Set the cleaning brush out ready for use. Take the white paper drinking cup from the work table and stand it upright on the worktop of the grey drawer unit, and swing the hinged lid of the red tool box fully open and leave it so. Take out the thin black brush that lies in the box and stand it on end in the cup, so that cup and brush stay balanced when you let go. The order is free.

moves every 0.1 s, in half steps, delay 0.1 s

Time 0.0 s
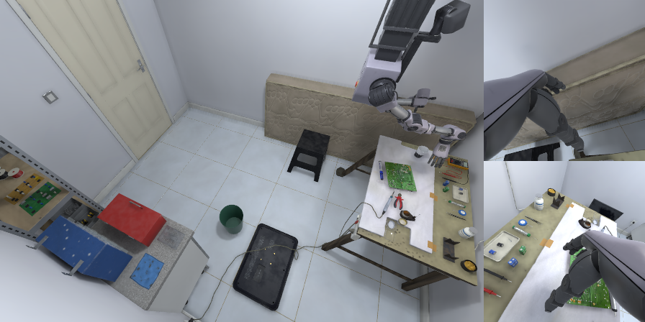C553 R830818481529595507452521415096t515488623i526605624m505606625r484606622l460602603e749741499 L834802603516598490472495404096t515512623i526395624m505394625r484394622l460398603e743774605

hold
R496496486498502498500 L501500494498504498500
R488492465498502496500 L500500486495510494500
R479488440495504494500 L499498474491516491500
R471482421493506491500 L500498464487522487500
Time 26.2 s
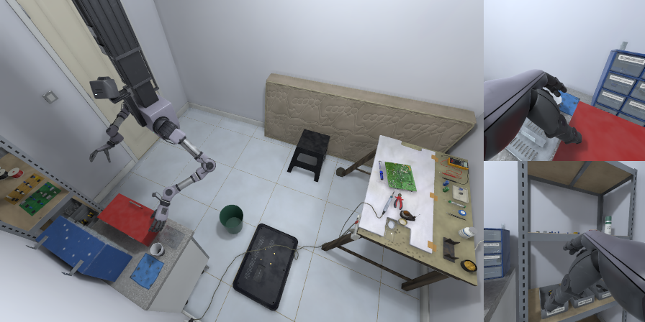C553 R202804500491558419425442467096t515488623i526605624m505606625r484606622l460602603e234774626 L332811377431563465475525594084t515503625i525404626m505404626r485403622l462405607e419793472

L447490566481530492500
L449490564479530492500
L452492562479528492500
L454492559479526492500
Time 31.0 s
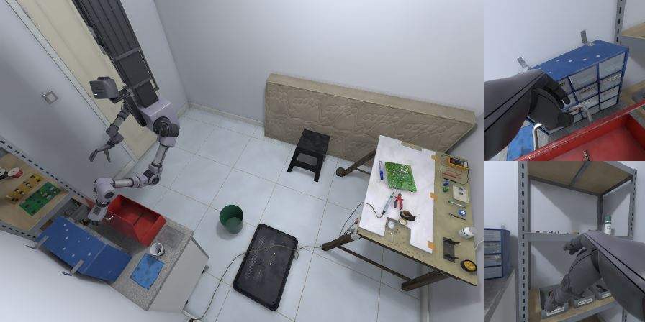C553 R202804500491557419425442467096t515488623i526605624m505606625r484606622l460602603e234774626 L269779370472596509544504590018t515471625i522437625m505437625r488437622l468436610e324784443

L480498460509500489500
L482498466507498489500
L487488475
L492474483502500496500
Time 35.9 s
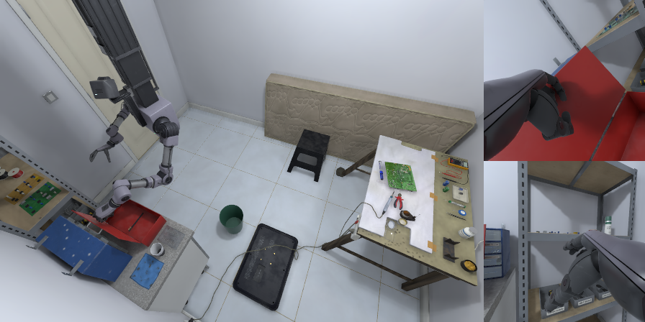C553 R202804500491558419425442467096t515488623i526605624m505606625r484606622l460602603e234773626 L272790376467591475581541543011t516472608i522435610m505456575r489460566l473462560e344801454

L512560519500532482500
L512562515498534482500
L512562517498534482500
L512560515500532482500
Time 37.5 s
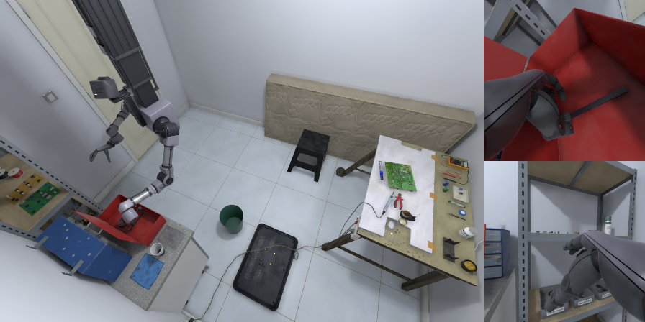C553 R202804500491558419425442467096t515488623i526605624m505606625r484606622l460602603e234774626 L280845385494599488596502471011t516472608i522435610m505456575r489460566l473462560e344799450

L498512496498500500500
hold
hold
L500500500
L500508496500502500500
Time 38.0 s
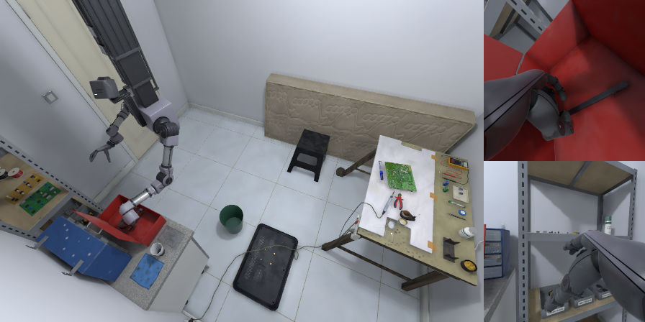C553 R202804500491558419425442467096t515488623i526605624m505606625r484606622l460602603e234774626 L279847385494599487596502471011t516472608i522435610m505456575r489460566l473462560e343799450

L499518494500504500500
L501518494
L502518496
L500518498
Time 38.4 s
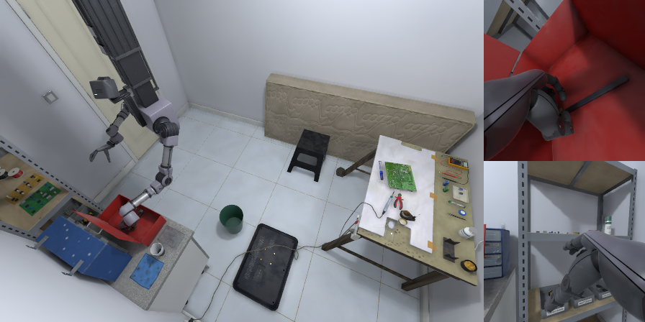C553 R202804500491558419425442467096t515488623i526605624m505606625r484606622l460602603e234774626 L279850383494599487595502469011t516472608i522435610m505456575r489460566l473462560e343798449

L498514500
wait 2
Lt500499500i500501500
Lt500495500i500504500
hold
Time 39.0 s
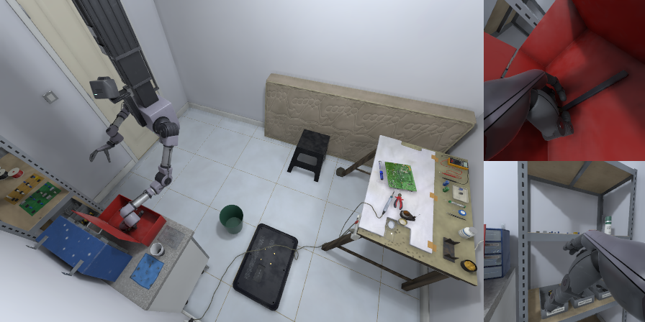C553 R202804500491558419425442467096t515488623i526605624m505606625r484606622l460602603e234774626 L279852383494599487595502469010t516472608i522436609m505456575r489460566l473462560e342798449

L500504500i500504501
L500502500i500504501
Lt500499501i500504501
Lt500498500i500504500
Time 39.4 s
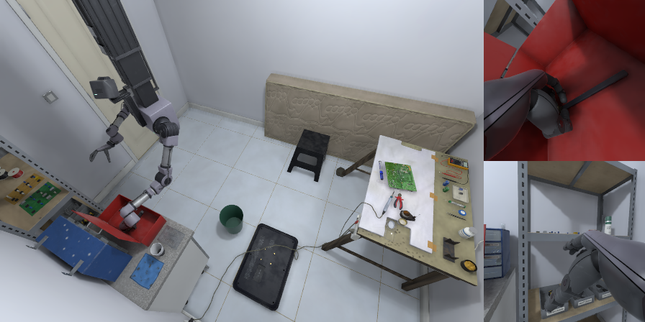C553 R202804500491558419425442467096t515488623i526605624m505606625r484606622l460602603e234774626 L279852383494599487595502469003t516467608i522442609m505456575r489460566l473462560e342798449

Lt500497500i500505500
Lt500501500i500501500
Lt500498499i500502499m500500498r500500498l500500499
Lt501494497i500504497m500500497r500500497l500500497
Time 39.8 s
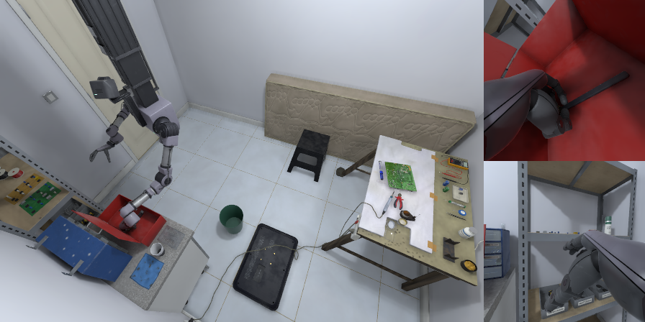C553 R202804500491558419425442467096t515488623i526605624m505606625r484606622l460602603e234774626 L279852383494599487595502469001t516467608i522445609m505456575r489460566l473462560e342798449

Lt501493497i500505497m500500497
Lt501493497i500507497m500500497r500500497
Lt501493498m500500497r500500497l500500498
Lm500500497l500500498
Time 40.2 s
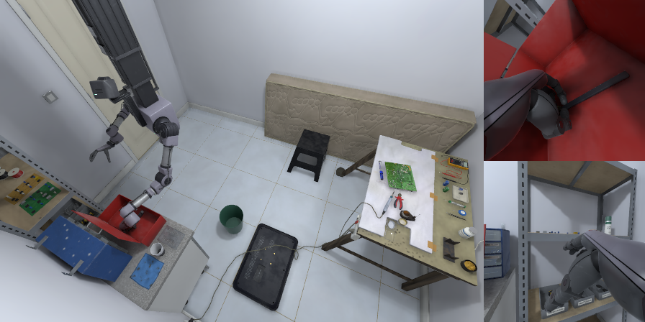C553 R202804500491558419425442467096t515488623i526605624m505606625r484606622l460602603e234774626 L279852383494599488595502469000t516465607i522445609m505456571r489460563l473462557e342798449

L500500500m500500497r500500497l500500498
L502492502m500500497l500500498
L502484502
L502472502m500500497r500499497l500499498
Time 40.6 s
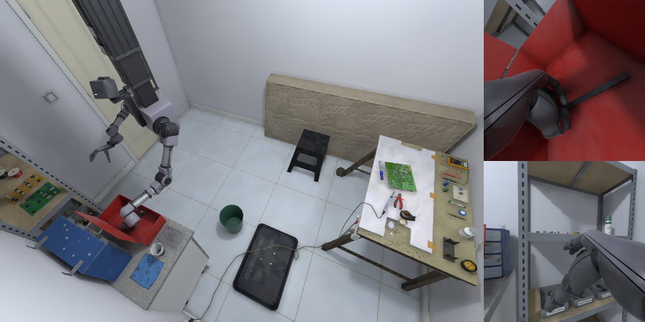C553 R202804500491558419425442467096t515488623i526605624m505606625r484606622l460602603e234774626 L279851384494599487595502469000t515465608i522445610m505456567r489460559l473462554e343798449

L502458502
L503436506498500502500
L503418506496500502500m500499498r500499499l500499498
L505402506490500503500
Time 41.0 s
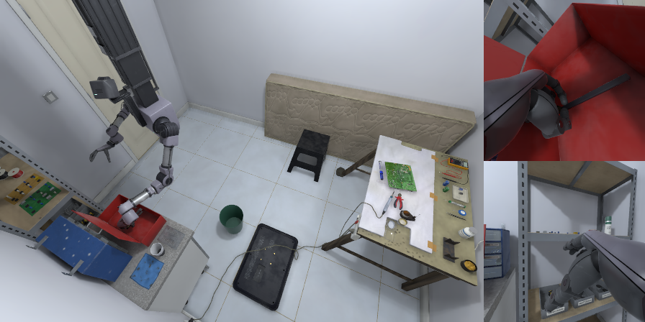C553 R202804500491558419425442467096t515488623i526605624m505606625r484606622l460602603e234773626 L280840384493599486595502470000t515465608i522445610m505456565r488459557l473462553e345799450

L508396501487498505500
L523398489485498508500
L541410473483498508500
L560424457479496510500
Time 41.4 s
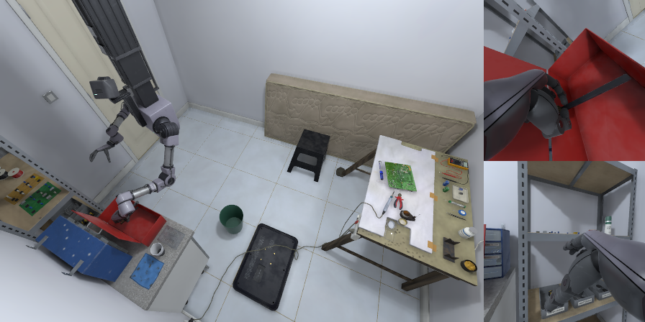C553 R202804500491558419425442467096t515488623i526605624m505606625r484606622l460602603e234773626 L283818383489596475595503470000t515465608i522445610m505455563r488458556l472461551e352799448

L571444448479496510500
L578454443481498510500
L582456441481498510500
L582460441479498510500
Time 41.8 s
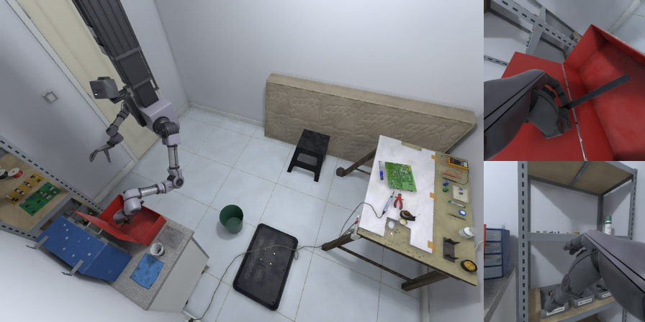C553 R202804500492558419425442467096t515488623i526605624m505606625r484606622l460602603e234773626 L299805371483590460596506472000t515465608i522445610m505455563r488458556l472461551e374794440

L580462441479498510500
L580466437479498510500
L575472433479496510500
L569484432477496511500
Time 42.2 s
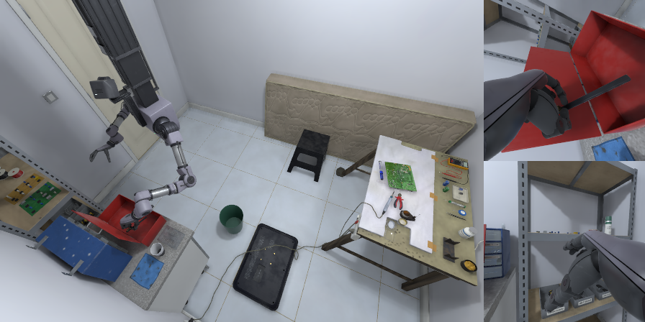C553 R202804500492558419425442467096t515488623i526605624m505606625r484606622l460602603e234773626 L316797357478581446596508473000t515465608i522445610m505455563r488458556l472461551e396783435

L563496429475496511500
L554508426477496511500
L548518422477496511500
L538526425477498511500
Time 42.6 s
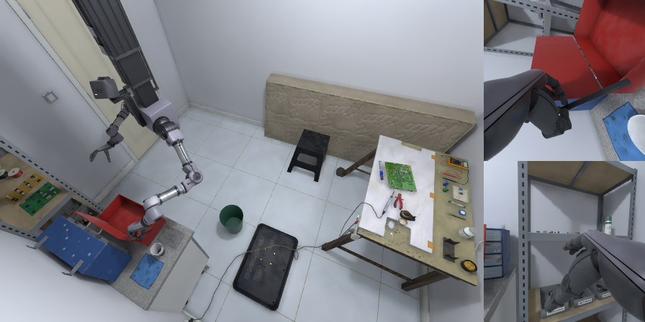C553 R202804500491558419425442467096t515488623i526605624m505606625r484606622l460602603e234773626 L329796341473569433596511474000t515465608i522445610m505455563r488458556l472461551e403776434

L535530430477498511500
L528526441481496508500
L522518457487496505500
L510510477492498503500
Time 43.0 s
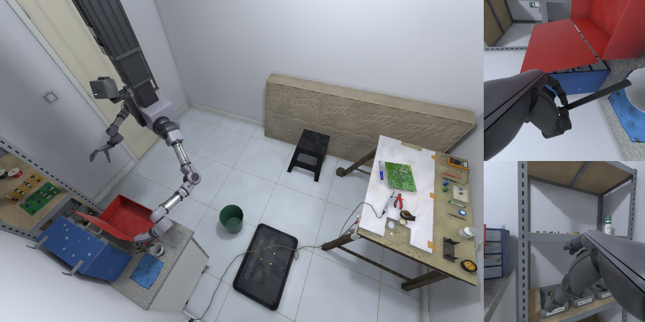C553 R202804500491558419425442467096t515488623i526605624m505606625r484606622l460602603e234774626 L336801327470556423595514474000t515465608i522445609m505455563r488458556l472461551e399776432

L503504492t502495498i500504497r500499499l500499500
Lt502497498i500502498r500499500
L500500502500500498500m500500501r500500501l500500501
Lm500500502r500501502
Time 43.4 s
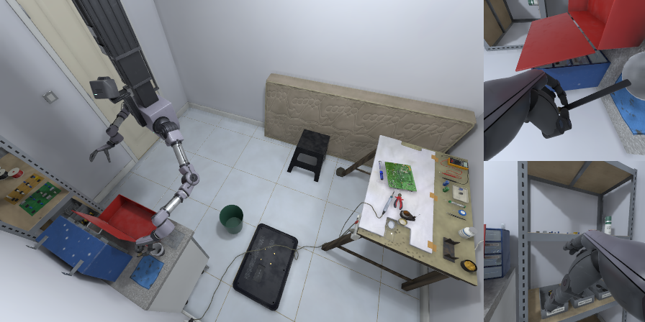C553 R202804500491558419425442467096t515488623i526605624m505606625r484606622l460602603e234774626 L336802325470554421595514474000t516466609i522445609m505455563r488457556l472460551e398776431

Lr500501502l500501502
L500502500
L500518504506500499500
L501536510510500499500
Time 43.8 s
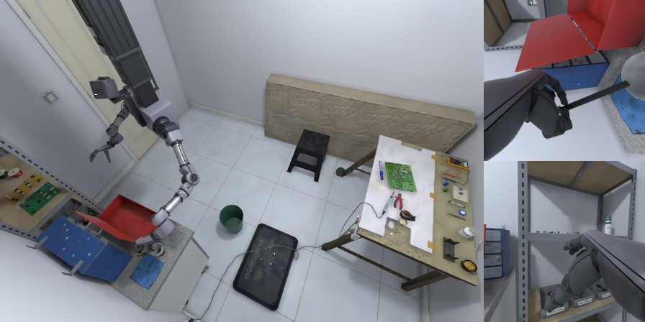C553 R202804500491558419425442467096t515488623i526605624m505606625r484606622l460602603e234774626 L337802325471555422596514474000t516466608i522445609m505455565r488458558l473461553e398777432

L501550512
L504558514
L505562511
L505560510
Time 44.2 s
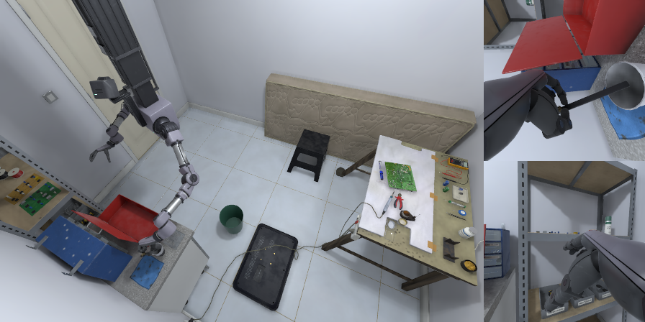C553 R202804500491558419425442467096t515488623i526605624m505606625r484606622l460602603e234774626 L337814328471558424596514474000t516465608i522445609m505455565r488458558l473461553e397780434

L503548510
L503534508
L503522506
L501514506
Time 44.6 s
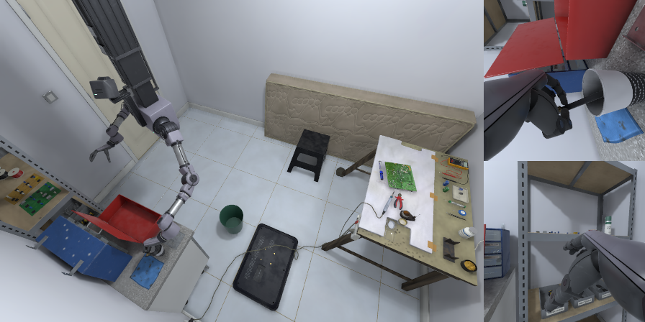C553 R202804500491558419425442467096t515488623i526605624m505606625r484606622l460602603e234774626 L338823329471558424596514474000t516465608i522445609m505455565r488458558l473461553e395782435

L503512506
L503510506
L503510506
L503510506
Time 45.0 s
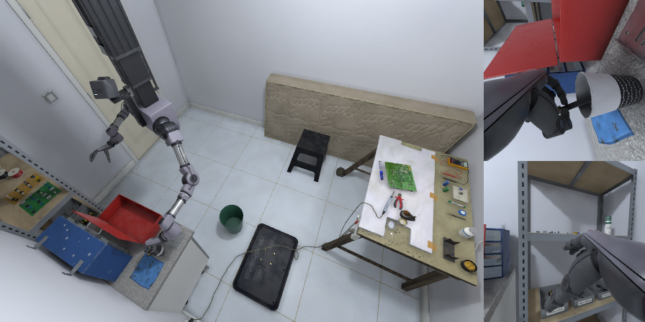C553 R202804500491558419425442467096t515488623i526605624m505606625r484606622l460602603e234774626 L338826331471558424596514474000t516465608i522445609m505455565r488458558l473461553e396783436

L500508504502500500500
L500504502t500497499m500501501
Li500504498
Lt501496498i500505498m500500499r500499499l500499499
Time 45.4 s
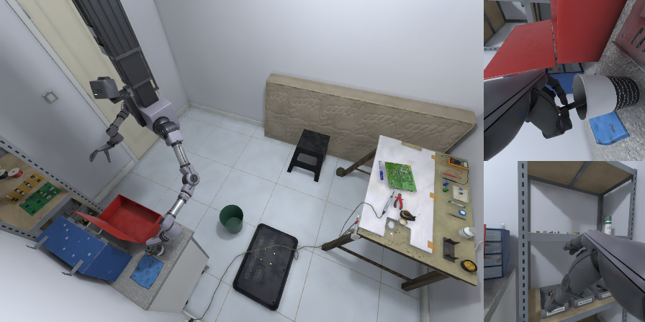C553 R202804500491558419425442467096t515488623i526605624m505606625r484606622l460602603e234774626 L338827331471558424596515474000t515465608i522445609m505456566r488458558l473461553e396783436

Lt501498499i500503499
L500500498502500498500m500500499
L500500496504500498500t501497499m500500501r500501501l500500501
Lt501496499i500503499l500501501
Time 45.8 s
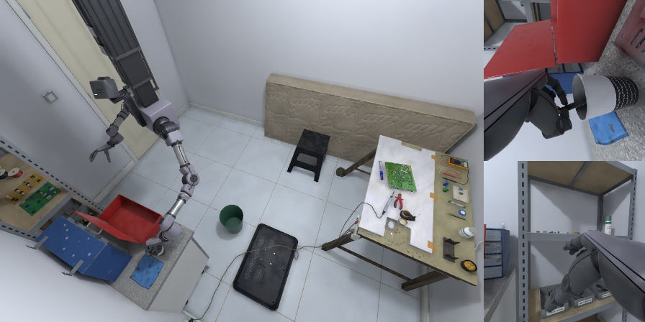C553 R202804500491558419425442467096t515488623i526605624m505606625r484606622l460602603e234774626 L338827331471560425596514475000t516466608i522445609m505456565r488458557l472460552e395783435

hold
L500500500
hold
Lt501498499
Lt500499500i500501500
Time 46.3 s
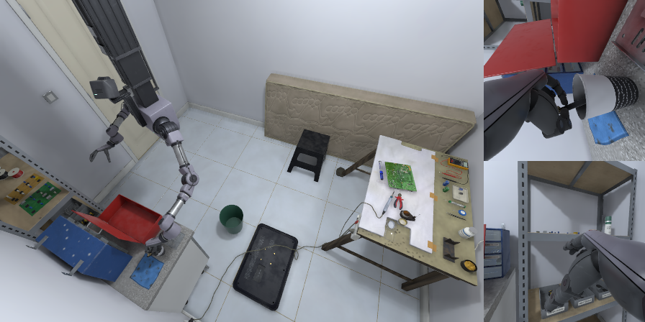C553 R202804500491558419425442467096t515488623i526605624m505606625r484606622l460602603e234774626 L338827331472560425596514475000t516465609i522445610m505456566r488458558l473461553e395783435

Lt500501500i500499500
hold
Lt500502500i500498500
Lt500504500i500495500m500501503r500501503l500501502
Lt500507500i501492500m500501505r500501505l500501504
Lt500509501i501490500m500500506r500501505l500501505
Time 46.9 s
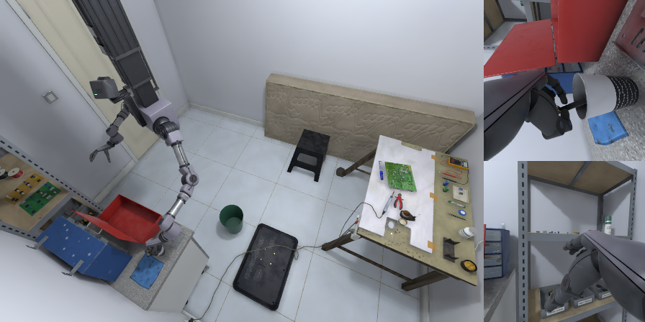C553 R202804500491558419425442467096t515488623i526605624m505606625r484606622l460602603e234774626 L338827331472560425596514475006t515469608i522440610m505457568r489459561l473462555e395783435

Lt500510500i501489500m500500505r500501504
Li501492500m500500504r500500503l500500502
Lr500500502l500500501
Lt500501500l500500501
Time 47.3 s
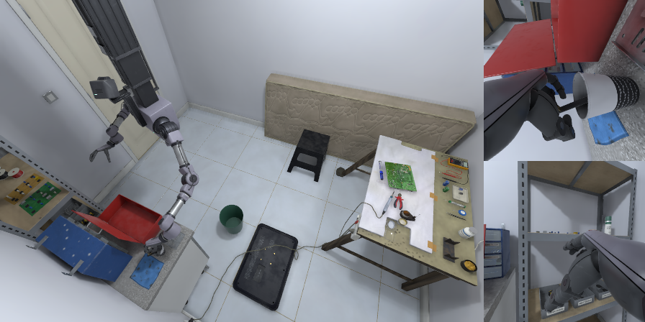C553 R202804500491558419425442467096t515488623i526605624m505606625r484606622l460602603e234774626 L338827331472560425596514475021t515479608i523429610m505457574r489460566l473462559e395783435

hold
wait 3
L503490510504500500500
L508478521506500497500
L513470529506500497500
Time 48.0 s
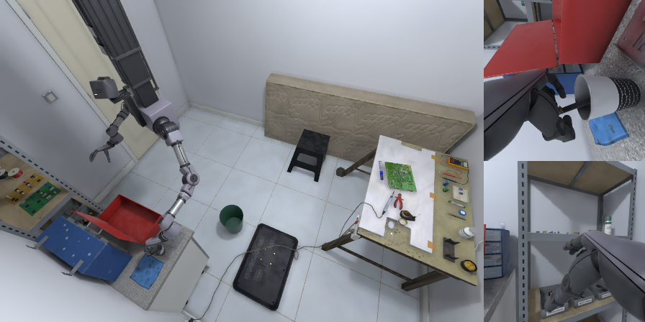C553 R202804500491558419425442467096t515488623i526605624m505606625r484606622l460602603e234773626 L339825333472562427596514475021t515479609i523429610m505457574r489460566l473462559e399782437

L514466535508500497500
L517460546517500494500
L522454558525500491500
L527452563527500489500
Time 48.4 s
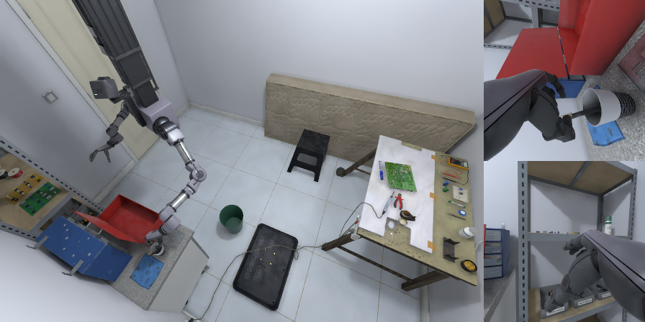C553 R202804500492558419425442467096t515488623i526605624m505606625r484606622l460602603e234773626 L343816343475571434597512477021t515479609i523429610m505457574r489460566l473462559e413774440

L527452565529500489500
L520462554525502491500
L512472537518502496500
L506486519510500499500
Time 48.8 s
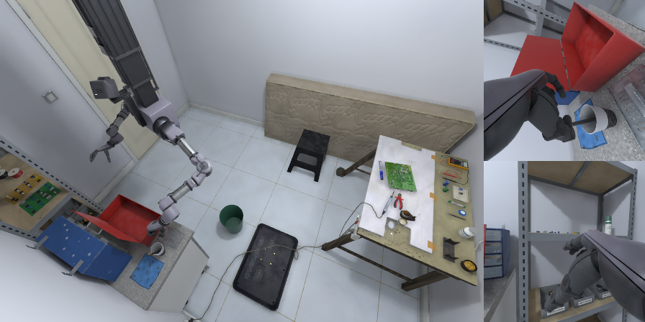C553 R202804500492558419425442467096t515488623i526605624m505606625r484606622l460602603e234773626 L348808355480583448597510479021t515479609i523429610m505457574r489460566l473462559e425753438

L503496506
L500500500502500500500
hold
hold
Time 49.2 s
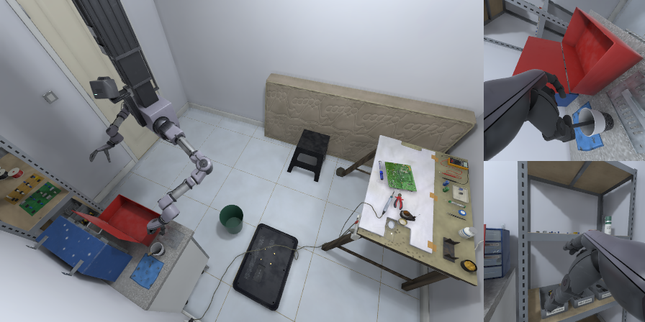C553 R202804500491558419425442467096t515488623i526605624m505606625r484606622l460602603e234773626 L348808356481584449597510479021t515479609i523429610m505457574r489460566l473462559e426751438

hold
hold
hold
hold
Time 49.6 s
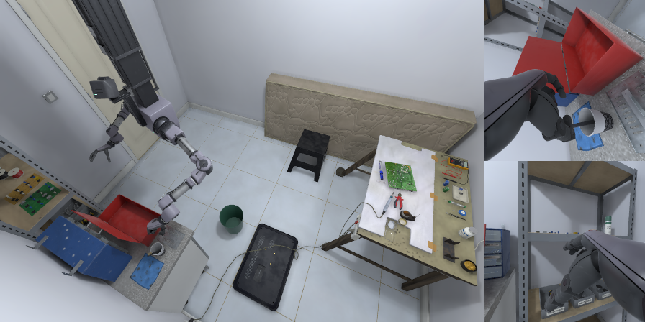C553 R202804500491558419425442467096t515488623i526605624m505606625r484606622l460602603e234774626 L348808356481584449597510479021t515479609i523429610m505457574r489460566l473462559e426751438

hold
hold
hold
hold
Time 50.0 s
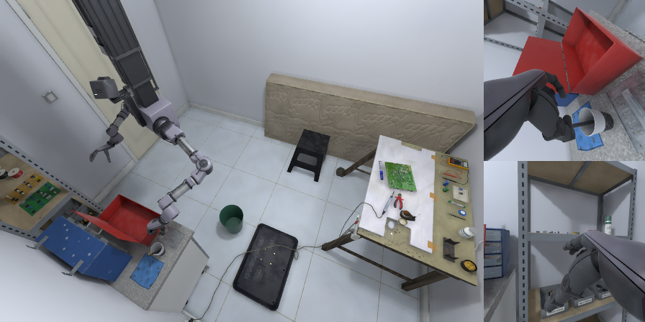C553 R202804500491558419425442467096t515488623i526605624m505606625r484606622l460602603e234774626 L348808356481584449597510479021t515479609i523429610m505457574r489460566l473462559e426751438

done
